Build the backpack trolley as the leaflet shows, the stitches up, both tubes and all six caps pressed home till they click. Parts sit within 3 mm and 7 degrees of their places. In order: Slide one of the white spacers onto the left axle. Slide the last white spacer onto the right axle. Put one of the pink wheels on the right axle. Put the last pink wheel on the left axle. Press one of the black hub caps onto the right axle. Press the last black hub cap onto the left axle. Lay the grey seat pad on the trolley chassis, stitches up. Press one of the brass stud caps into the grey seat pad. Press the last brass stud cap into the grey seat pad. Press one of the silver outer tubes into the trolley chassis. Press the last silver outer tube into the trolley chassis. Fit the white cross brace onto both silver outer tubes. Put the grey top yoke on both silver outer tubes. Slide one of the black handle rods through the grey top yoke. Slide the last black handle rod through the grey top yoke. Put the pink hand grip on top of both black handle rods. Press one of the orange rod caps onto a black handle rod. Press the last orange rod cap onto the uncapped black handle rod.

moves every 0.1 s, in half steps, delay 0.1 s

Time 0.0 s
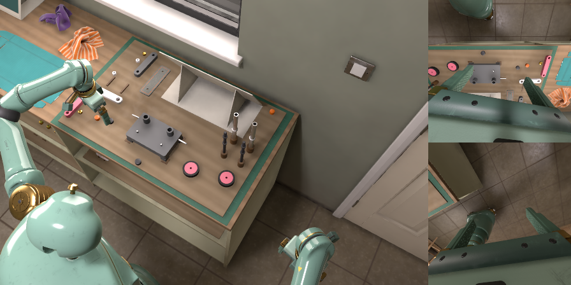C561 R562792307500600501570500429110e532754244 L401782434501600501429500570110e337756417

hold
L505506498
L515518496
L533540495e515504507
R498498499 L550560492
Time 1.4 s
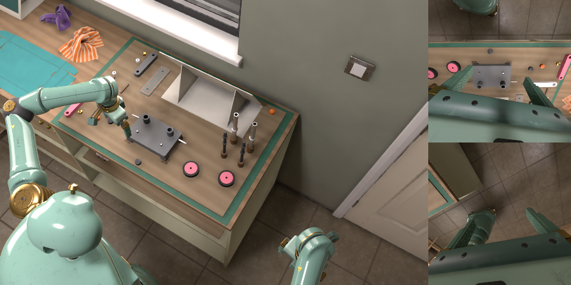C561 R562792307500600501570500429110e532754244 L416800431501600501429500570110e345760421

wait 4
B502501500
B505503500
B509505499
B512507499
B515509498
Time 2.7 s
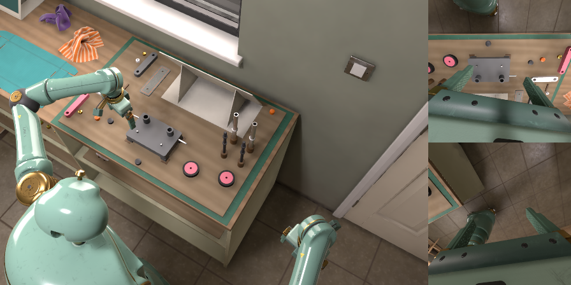C561 R565792318500600501570500428110e535754256 L420800443501600501429500571110e350760434

B526515498
B527516497
B528516497
B528516497
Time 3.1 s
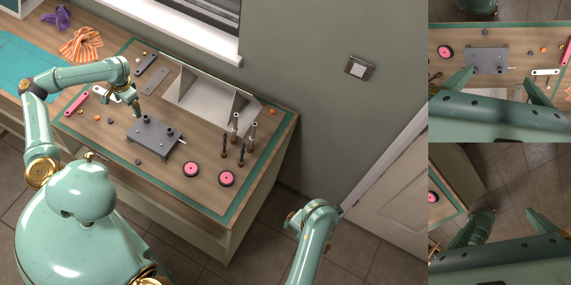C561 R569792329500600501569500428110e538754268 L424800455501600501430500571110e354760447

B527516497
B526516497
B525515498
B524513498
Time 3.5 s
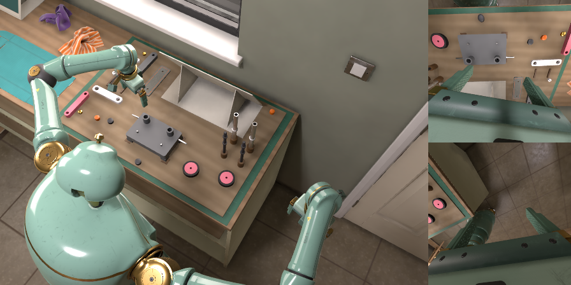C561 R572792339500600501569500427110e540754276 L428800466501600501431500572110e358760457

B522512498
B519511498
B515509499
B512507499
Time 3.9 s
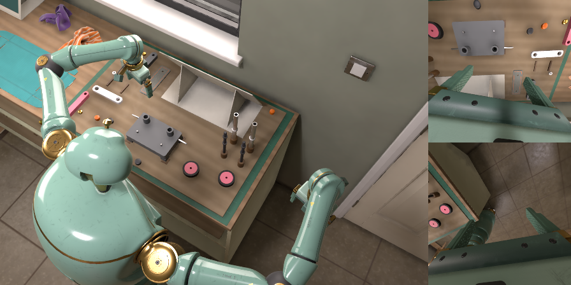C561 R575792349500600501568500427110e543754287 L432800477501600500431500572110e362760469

B509505499
B506503499
hold
hold
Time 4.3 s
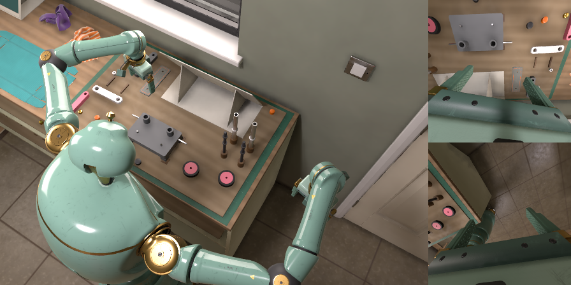C561 R576792352500600501568500427110e544754290 L434800481501600500431500572110e363760472

hold
hold
R500500500
hold
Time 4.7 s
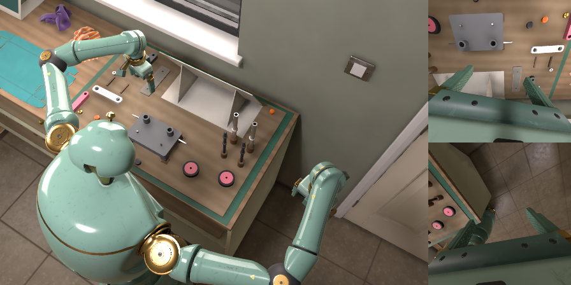C561 R576792352500600501568500427110e544754290 L434800480501600501431500572110e363760472

hold
R498500499 L498500499
R500510500e504514502 L500510500e499512502
R502526501e507534503 L502524501e505526504
R502542501e510552502 L502540501499500502500e501540507
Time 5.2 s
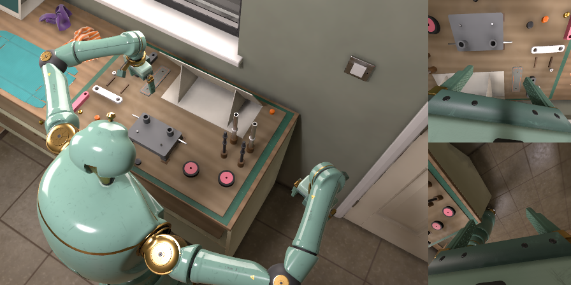C561 R576795352500600501568500427110e545758290 L434802481501600501431500572110e363763473

R502550501499500502500e511562501 L502552501e501548507
R500558500e511566501 L500558500e500556509
R500556500e511564501 L500556500e498556508
R500548500e509558500 L498548499e498552508
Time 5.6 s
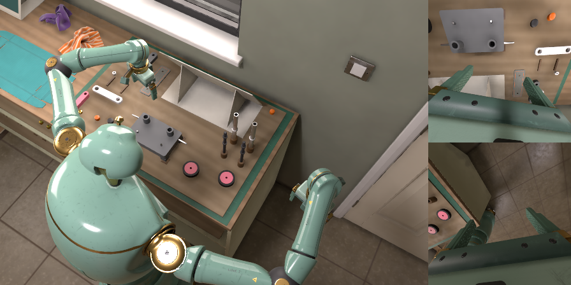C561 R577806352500600500568500427110e547771290 L434814481500600500431500573110e364773474

R498540499e509552500 L498540499e501546507
R498538499e509550500 L498538499e501544507
R498542499e509552500 L498542499e501548507
R498538499e509550500 L498540499e501546507
